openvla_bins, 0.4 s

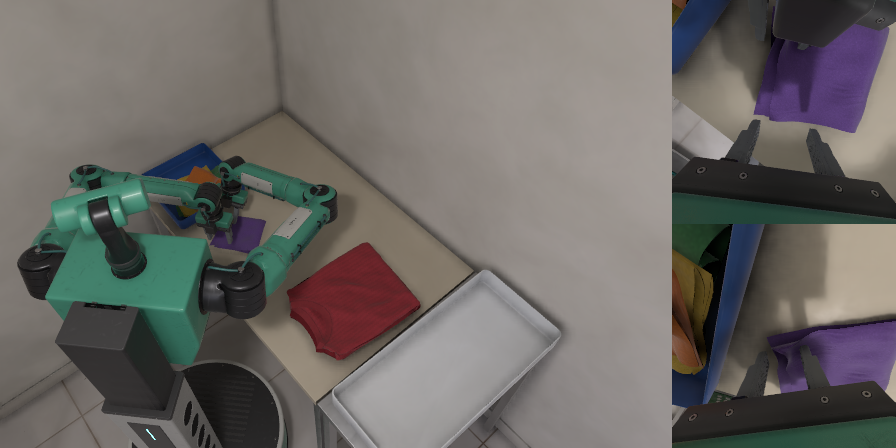R -380 -21 1947, -20 78 60, 96 27 -4, 41. L -387 46 1848, 1 61 79, 97 18 -15, 60. Base. Camera 1543, 0 -61 -79

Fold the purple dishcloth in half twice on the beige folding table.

135 129 127 131 111 141 52 128 128 128 128 128 128 139 128 128 128
